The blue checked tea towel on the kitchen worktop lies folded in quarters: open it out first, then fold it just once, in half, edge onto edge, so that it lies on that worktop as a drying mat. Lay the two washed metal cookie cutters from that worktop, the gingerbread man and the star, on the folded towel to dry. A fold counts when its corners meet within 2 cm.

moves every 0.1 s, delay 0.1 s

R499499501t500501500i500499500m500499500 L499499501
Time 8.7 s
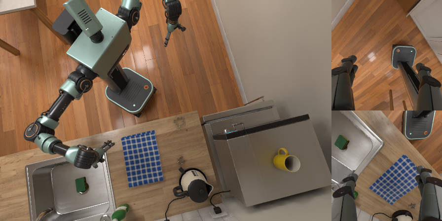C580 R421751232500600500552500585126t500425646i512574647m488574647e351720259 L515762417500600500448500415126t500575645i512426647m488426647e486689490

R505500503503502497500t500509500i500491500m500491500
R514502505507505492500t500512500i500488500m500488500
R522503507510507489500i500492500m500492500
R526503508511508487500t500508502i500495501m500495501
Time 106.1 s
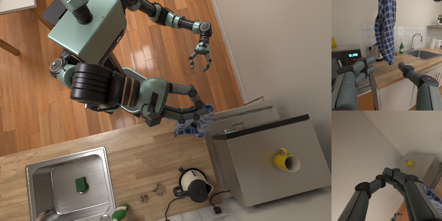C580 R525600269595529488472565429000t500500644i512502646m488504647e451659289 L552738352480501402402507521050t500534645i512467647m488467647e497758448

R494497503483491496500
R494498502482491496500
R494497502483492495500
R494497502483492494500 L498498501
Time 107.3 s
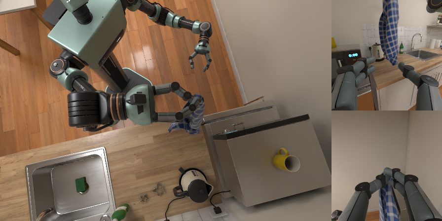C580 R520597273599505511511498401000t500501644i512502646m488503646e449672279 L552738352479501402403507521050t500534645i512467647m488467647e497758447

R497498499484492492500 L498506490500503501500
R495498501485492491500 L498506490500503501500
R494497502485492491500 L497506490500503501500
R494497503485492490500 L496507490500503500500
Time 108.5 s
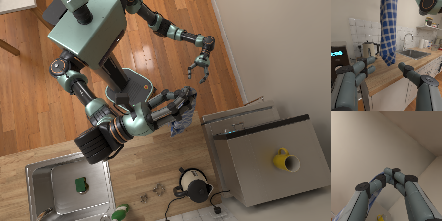C580 R515595275586482547523431432000t500502643i512502646m488505647e444678271 L549748339464500407407503536050t500534645i512467647m488467647e499759428

R497498502487493487500 L496507490500504501500
R497498502487492487500 L496507490501503501500
R497498502487492486500i500476485m500472483 L496506490501503501500
R497498502488493486500 L496505491500503501500
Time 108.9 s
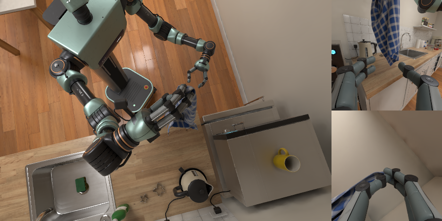C580 R514594276577477560515416448000t500502643i512501645m488506647e443676271 L548751334459500409409502541050t500534645i512467647m488467647e500757422

R497498502488493485500 L496504491500503500500
R498498502488494485500 L496505492501503500500
R498499502488494485500 L496504493501503501500
R497500503489494485500 L497503494500502501500
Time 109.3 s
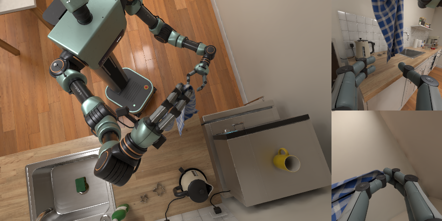C580 R514594276565474572501406465000t500502643i512501645m488506647e442670273 L546754330455500411411501545050t500534645i512467647m488467647e501756417

R496500504489495485500 L497503495500502500500
R497500504493498491500
R497499504
hold
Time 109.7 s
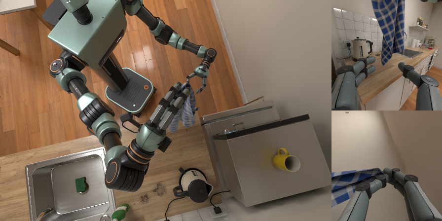C580 R513594277555473579485404477000t500502643i512501645m488506647e441662275 L546756327452500412412501548050t500534645i512467647m488467647e501754414

R498499502500500500500
hold
hold
R498500502
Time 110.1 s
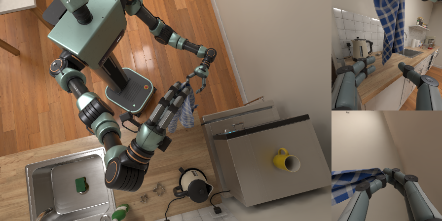C580 R513594277555473579485404478000t500502643i512501645m488506647e441662275 L545756327452500412412501548050t500534645i512467647m488467647e501755414

hold
hold
L499499502
hold
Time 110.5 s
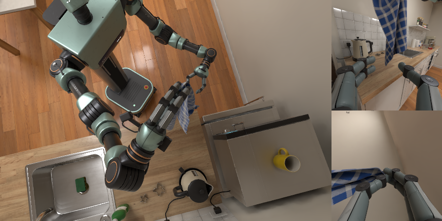C580 R513594277555473579485404478000t500502643i512501645m488506647e441662275 L546756327452500412412501548050t500534645i512467647m488467647e501755414

hold
hold
hold
hold
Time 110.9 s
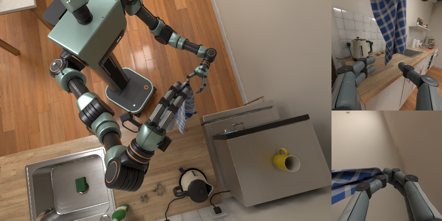C580 R513594277555473579485404478000t500502643i512501645m488506647e441662275 L546756328452500412412501548050t500534645i512467647m488467647e501755415

hold
hold
hold
hold
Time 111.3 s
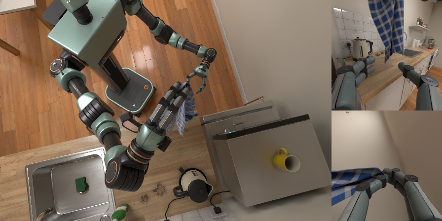C580 R513594277555473579485404478000t500502643i512501645m488506647e441662275 L546756328452500412412501548050t500534645i512467647m488467647e501755415

hold
hold
hold
hold
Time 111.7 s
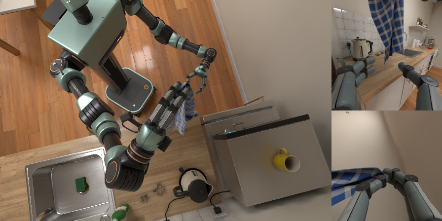C580 R513594277555473579485404478000t500502643i512501645m488506647e441662275 L546756328452500412412501548050t500534645i512467647m488467647e501755415

hold
hold
hold
hold
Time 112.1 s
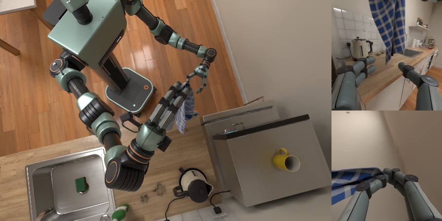C580 R513594277555473579485404478000t500502643i512501645m488506647e441662275 L546756328452500412412501548050t500534645i512467647m488467647e501755415

hold
hold
hold
hold
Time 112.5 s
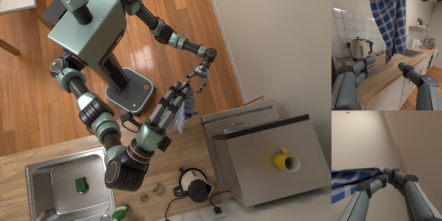C580 R513594277555473579485404478000t500502643i512501645m488506647e441662275 L546756328452500412412501548050t500534645i512467647m488467647e501755415

hold
hold
hold
hold
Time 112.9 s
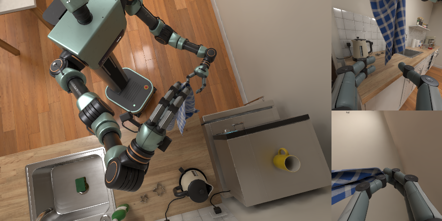C580 R513594277555473579485404478000t500502643i512501645m488506647e441662275 L546756328452500412412501548050t500534645i512467647m488467647e501755415

hold
hold
hold
hold
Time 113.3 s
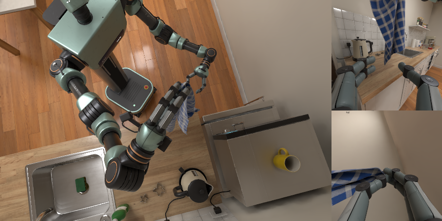C580 R513594277555473579485404478000t500502643i512501645m488506647e441662275 L546756328452500412412501548050t500534645i512467647m488467647e501755415

hold
hold
hold
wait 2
R500499501500502500500 L497500495499499501500t500498500i500503500m500503500
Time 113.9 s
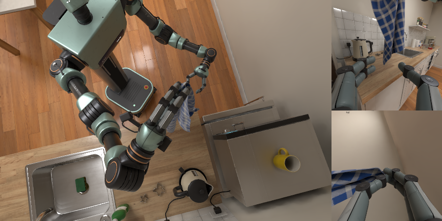C580 R513594277555473579485404478000t500502643i512501645m488506647e441662275 L546756328452500412412501548050t500534645i512467647m488467647e501755415

R502498501500504500500 L496502489498498501500t500496499i500503499m500503499
R502495502499505500500 L495503485498498501500t500487498i500510498m500510498
R502491503499505500500 L495503484497498501500t500497500i500503500m500503500
R502488506499505500500 L494503484497498501500t500502501i500499501m500499501
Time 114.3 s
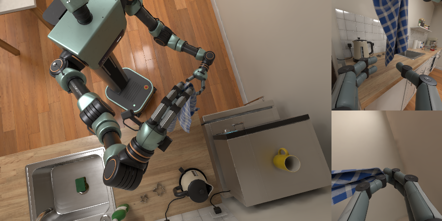C580 R515593276559474576484403479000t500502643i512501645m488506647e441663275 L545757323455497411411500545037t500527644i512473646m488473646e500755412

R502487507500506500500 L494504484497497501500
R503485508500507499500 L494504483497497501500
R504485507500507499500 L493504483497497501500i500499500m500499500
R505484507501507499500 L493503482498497501500
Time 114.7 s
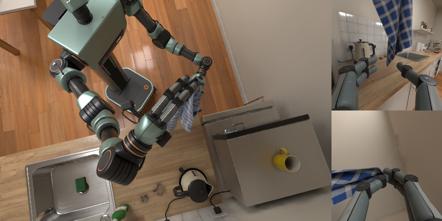C580 R517587278565474571482403481000t500503643i512501645m488506647e442661276 L543759315458492410409501542043t500531645i512471647m488471647e498755408

R504483507501507500500 L493504482498497501500
R504483507501507500500 L494503483497497501500
R504483507501508499500 L494503484497496501500
R504485507500508499500 L493503484498497502500
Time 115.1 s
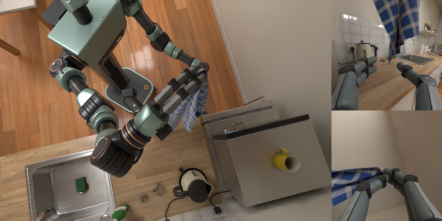C580 R519581280572473564480404481000t500503643i512501646m488506647e442658279 L540761307462488408408501538043t500531645i512470647m488470647e496755403

R504486507500507499500 L494503485498497502500
R503487506500506499500 L494502486498497501500
R502490505500506500500 L494502488498497501500
R500492504500505500500 L494502489499497501500
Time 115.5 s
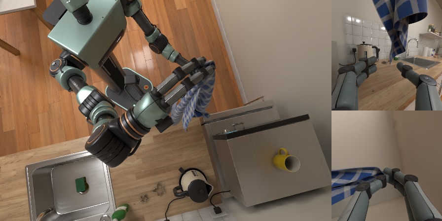C580 R522575282577472557477404484000t500503643i512501646m488506647e443656281 L538762301466485407406500534044t500531645i512470647m488470647e493755399

R499494504500504500500 L495501490499498500500
L496501495499499500500
L498499499
L499499501
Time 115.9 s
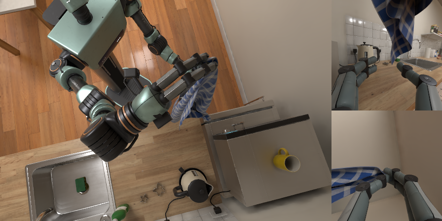C580 R522574283580472554477404485000t500503643i512501646m488506647e443656282 L537763297469483407405500532044t500531645i512470647m488470647e492754397

hold
hold
hold
R498499503
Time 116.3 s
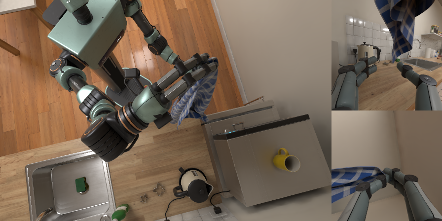C580 R522574283580472554477404484000t500503643i512501646m488506647e443656282 L537763297469483407405500532044t500531645i512470647m488470647e492755397

R499499503
hold
R499499503
hold
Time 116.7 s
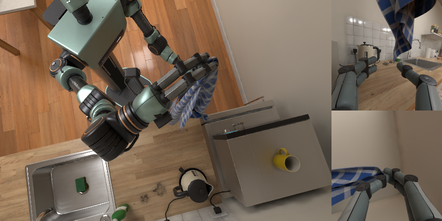C580 R522574283580472554477404484000t500503643i512501646m488506647e444656282 L537763297469483407405500532044t500531645i512470647m488470647e492755397

hold
hold
hold
hold
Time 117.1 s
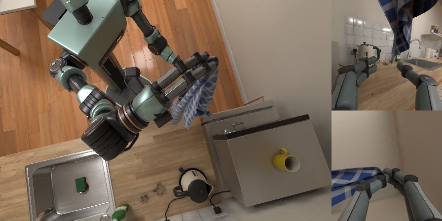C580 R522574283580472554477404484000t500503643i512501646m488506647e444656282 L537763297469483407405500532044t500531645i512470647m488470647e492755397

hold
hold
hold
hold
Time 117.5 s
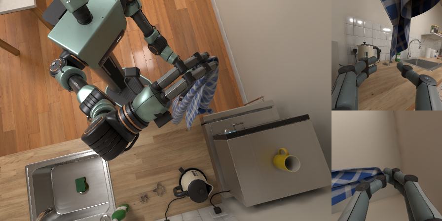C580 R522574283580472554477404484000t500503643i512501646m488506647e444656282 L537763297469483407405500532044t500531645i512470647m488470647e492755397

hold
hold
hold
hold
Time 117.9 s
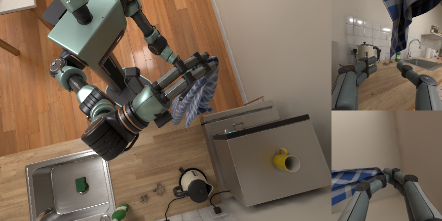C580 R522574283580472554477404484000t500503643i512501646m488506647e444656282 L537763297469483407405500532044t500531645i512470647m488470647e492755397

hold
hold
hold
hold
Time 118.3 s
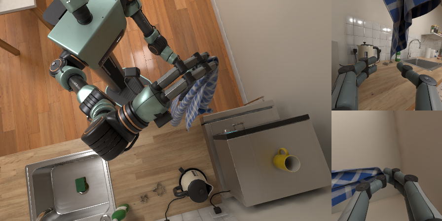C580 R522574283580472554477404484000t500503643i512501646m488506647e444656282 L537763297469483407405500532044t500531645i512470647m488470647e492755397

hold
hold
hold
hold
